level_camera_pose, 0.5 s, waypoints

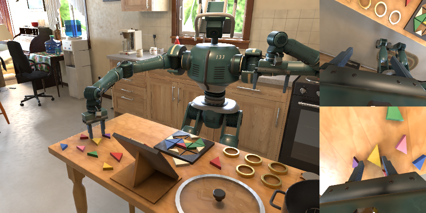R -310 546 1043, 0 100 0, -76 0 -65, 53. L 477 308 1007, 0 100 0, -89 0 46, 110. Base. Camera 590, 0 36 93, 100 1 0
R423636511500600500424500435053 L619577502500600500411500546110 B500500500

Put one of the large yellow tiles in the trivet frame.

R422642511500600500423500436053
